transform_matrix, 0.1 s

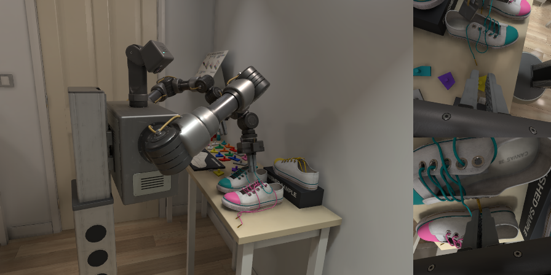R 517 -57 103, -1 -32 -95, 100 -4 0, 3. L 503 179 214, -3 -58 -81, -100 5 0, 12. Base. Camera -154 -898 507, 45 86 -25, 89 -46 4
right matrix: 0.038 0.999 -0.013 0.517 0.948 -0.040 -0.315 -0.057 -0.316 0.000 -0.949 0.103; gripper: 0.003
left matrix: -0.044 -0.999 -0.028 0.503 -0.810 0.052 -0.584 0.179 0.585 -0.003 -0.811 0.214; gripper: 0.012
base: 0.000 0.000 0.000

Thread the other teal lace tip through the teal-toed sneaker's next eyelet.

right matrix: 0.038 0.999 -0.011 0.517 0.949 -0.040 -0.314 -0.050 -0.314 0.001 -0.949 0.101; gripper: 0.006
left matrix: -0.044 -0.999 -0.028 0.503 -0.810 0.052 -0.585 0.179 0.585 -0.004 -0.811 0.214
